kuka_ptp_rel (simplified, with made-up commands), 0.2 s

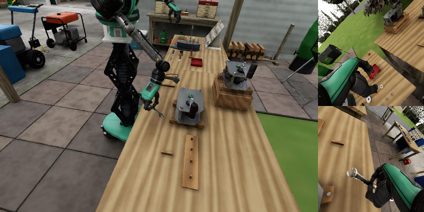R joints 0 98 -47 98 72 -67 152, 213 -602 924, 10 7 -99, -71 -70 -12, 2, tips 18 34 107, 19 56 107, 7 45 63, -11 43 56, -22 42 51. L joints -4 147 -11 135 -41 7 171, 381 252 1173, 0 0 -100, -91 42 0, 36, tips 15 -22 124, 24 -72 125, 7 -73 125, -10 -40 66, -21 -39 60. Torso joints 424. Base. Camera 206 -1237 1447, 5 78 -62, 100 -2 5

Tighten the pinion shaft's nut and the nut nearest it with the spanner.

R: PTP_REL {A1 0.47, A2 2.73, A3 -0.72, A4 3.28, A5 0.80, A6 2.34, A7 0.07}
R: GRIP(0.0)
L: GRIP(35.4)
